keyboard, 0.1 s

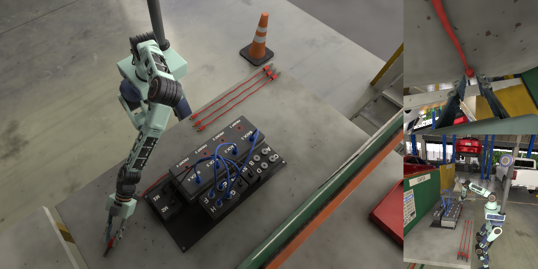R -371 1125 167, -31 62 -72, 92 0 -40, 29. Base. Camera 1161, -1 87 50, 100 1 0

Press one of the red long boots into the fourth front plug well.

> f3
